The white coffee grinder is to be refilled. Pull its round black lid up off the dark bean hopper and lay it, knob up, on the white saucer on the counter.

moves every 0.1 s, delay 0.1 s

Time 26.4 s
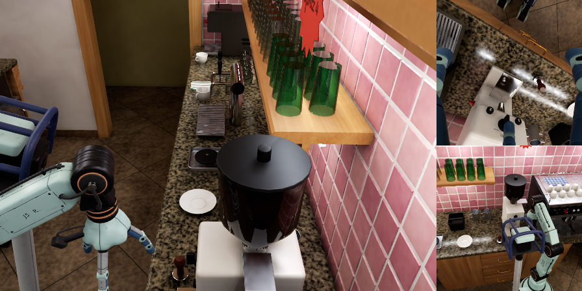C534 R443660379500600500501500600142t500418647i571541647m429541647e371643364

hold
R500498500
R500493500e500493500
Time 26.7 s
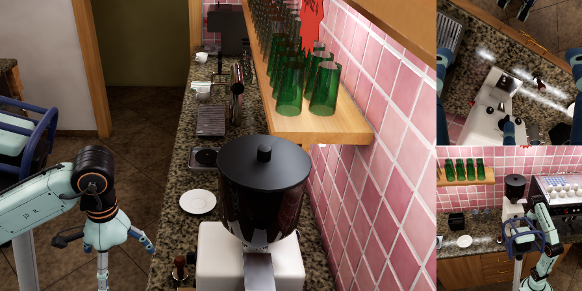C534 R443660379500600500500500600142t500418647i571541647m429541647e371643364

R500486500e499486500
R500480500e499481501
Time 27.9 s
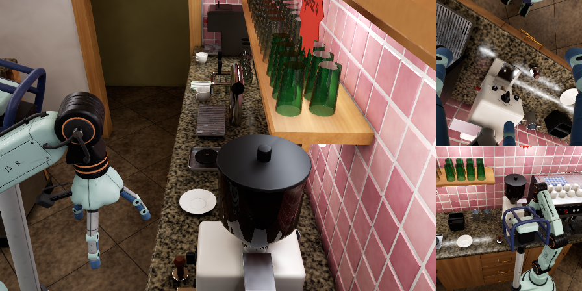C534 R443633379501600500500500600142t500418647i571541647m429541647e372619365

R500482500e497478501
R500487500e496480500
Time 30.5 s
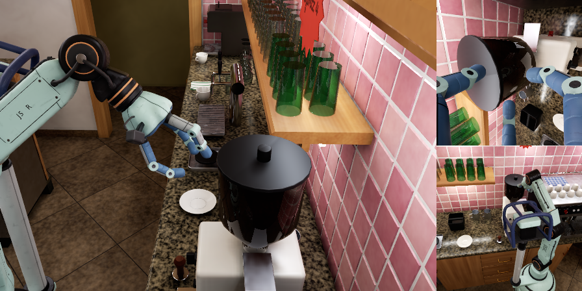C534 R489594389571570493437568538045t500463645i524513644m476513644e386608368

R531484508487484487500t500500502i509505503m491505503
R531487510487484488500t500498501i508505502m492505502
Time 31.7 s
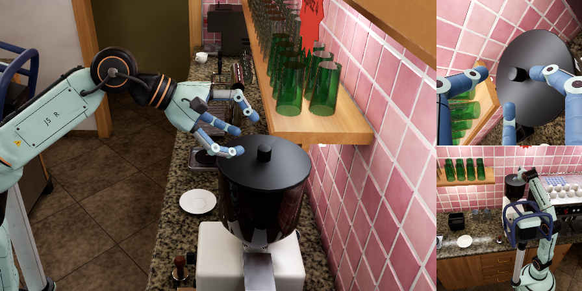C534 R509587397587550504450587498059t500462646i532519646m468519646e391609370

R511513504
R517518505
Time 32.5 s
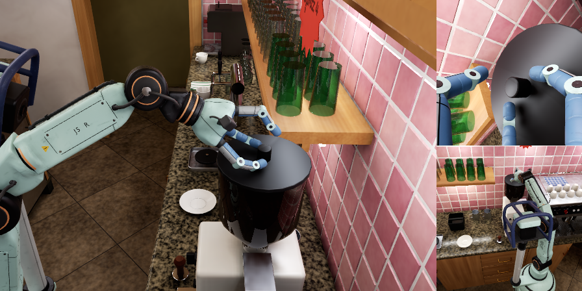C534 R521596399587550504450587498059t500462646i532519646m468519646e397610372

hold
hold
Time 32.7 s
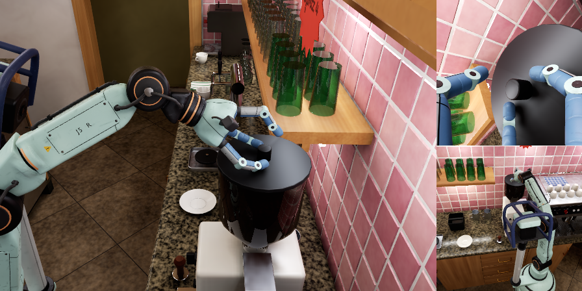C534 R522596399587550504450587498059t500462646i532519646m468519646e398610373

Ri492495502m508495502
Ri492496503m508496503
Ri492496502m508496502
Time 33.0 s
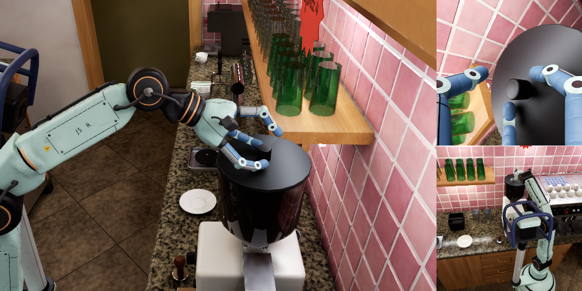C534 R522596399587550504450587498057t500462646i531518647m469518647e398610373

Ri492495502m508495502
Ri491494500m509494500
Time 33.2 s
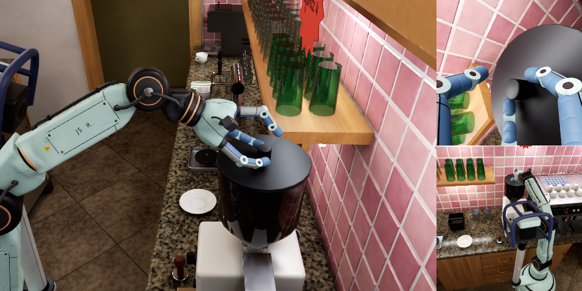C534 R522596399587550504450587498049t500462646i526515649m474515649e398610372

Ri490494499m510494499
Ri488493498m512493498
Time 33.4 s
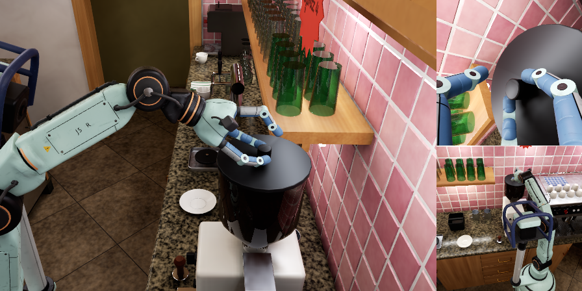C534 R522596399587550504450587498042t500462646i521512650m478512650e398610372

Ri487494497m513494497
Ri486495496m514495496
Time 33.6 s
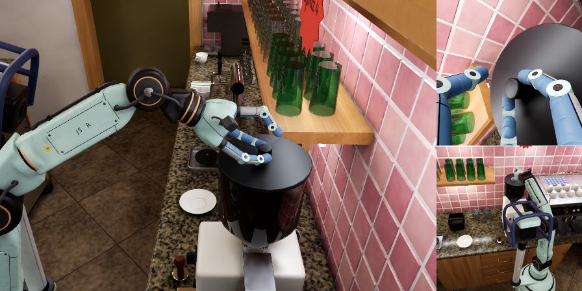C534 R522596399587550504450587498039t500462646i520510650m480510650e398610372

R500500500i484496495m516496495
hold
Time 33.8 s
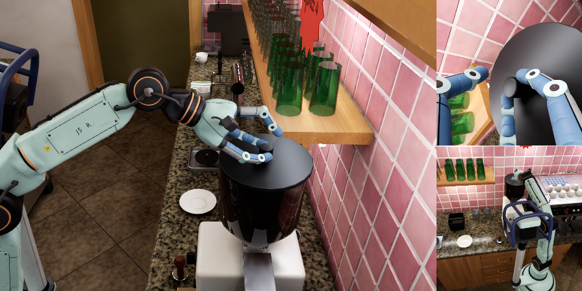C534 R522596399587550504450587498037t500462646i519508651m481508651e398610372

Rm515497495
R500498500i485497495
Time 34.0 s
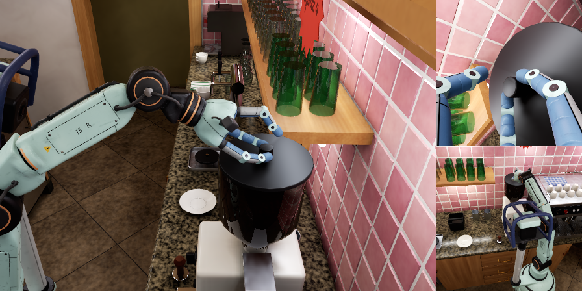C534 R522596399587550504450587498037t500462646i519508651m481508651e398610372

R499492501
R497484502
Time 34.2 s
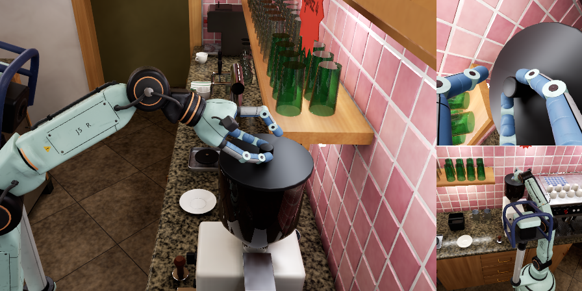C534 R522596399587550504450587498037t500462646i519508651m481508651e398610373

R492477508500499500500
R486473514500498500500
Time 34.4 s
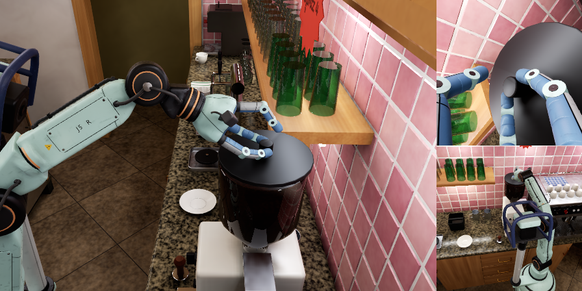C534 R521593400587550504450587498037t500462646i519508651m481508651e400610373

R477474524500495500500
R470479533500492500500
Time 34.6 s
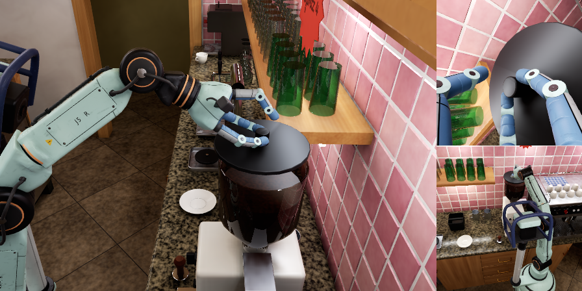C534 R518587403586550505450587497037t500462646i519508651m481508651e402611375

R467488539500490500500
R468495542500489500500
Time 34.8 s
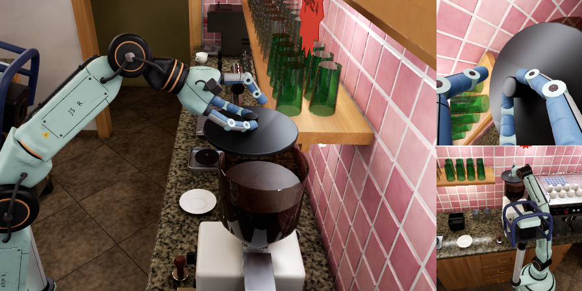C534 R512582410586550510450587494037t500462646i519508651m481508651e402611377

R471503543500488500500
R475511545500487500500
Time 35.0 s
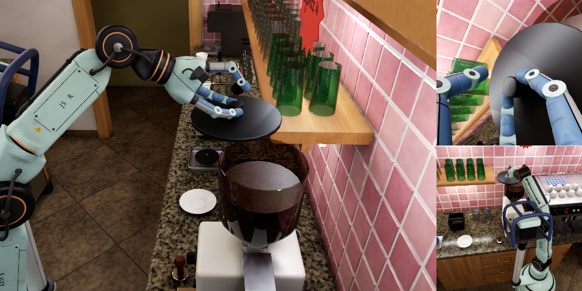C534 R505581419585550516451587490037t500462646i519508651m481508651e399610377

R478518546500488501500
R482524545501489501500
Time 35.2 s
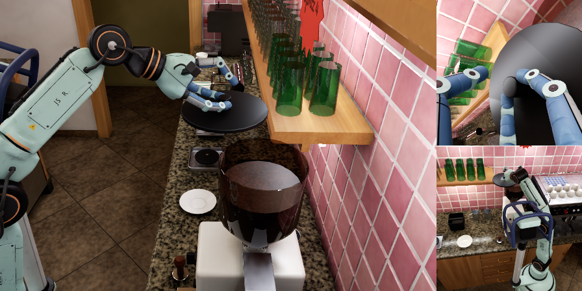C534 R500583429584550524452587486037t500462646i519508651m481508651e395610376

R487529543501490500500
R490534540500490500500
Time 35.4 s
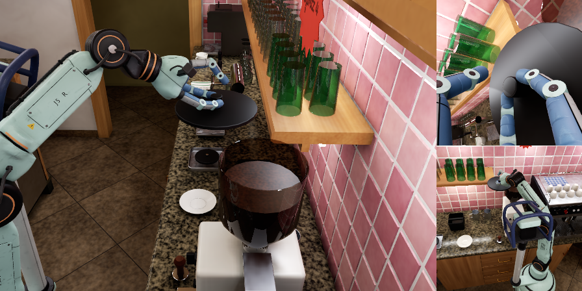C534 R495589441581550531454587482037t500462646i519508651m481508651e392609375

R493539536500491500500
R494541532501492501500
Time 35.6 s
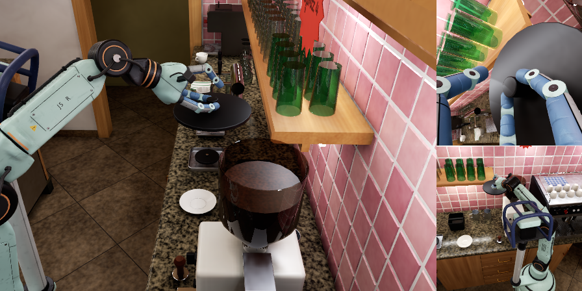C534 R494595448579550535455587479037t500462646i519508651m481508651e391609374

R494544531501492501500
R495545529500492500500
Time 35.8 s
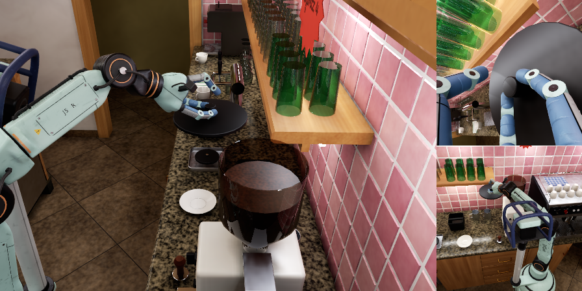C534 R493604455577550540456587476037t500462646i519508651m481508651e390609373

R495547528500492500500
R494546527500492501500
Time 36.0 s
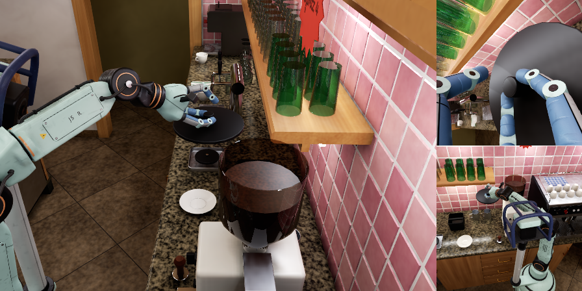C534 R492613462574550544457587474037t500462646i519508651m481508651e389608373

R494546527500492501500
R494546527500491500500
